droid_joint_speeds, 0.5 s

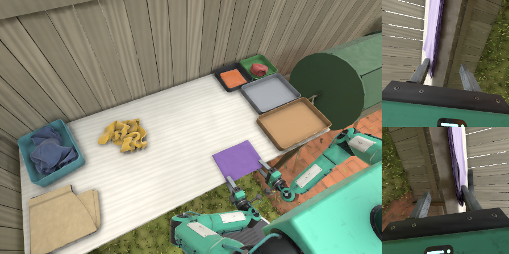R joints 33 38 -120 96 -57 -87 42, 385 -207 -23, 97 7 -25, 25 0 97, 63. L joints 29 14 -115 86 -49 -93 31, 381 4 -22, 96 -7 -25, -26 -1 -97, 63. Torso joints 805. Base. Camera 181 355 1067, 47 -25 -85, -44 -90 2

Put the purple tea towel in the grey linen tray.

[-0.01, 0.00, -0.04, 0.02, -0.01, -0.05, 0.01, 0.44, -0.03, -0.01, -0.01, 0.01, -0.02, -0.03, -0.01, 0.43, -0.001, 0.000, 0.000, 0.000]
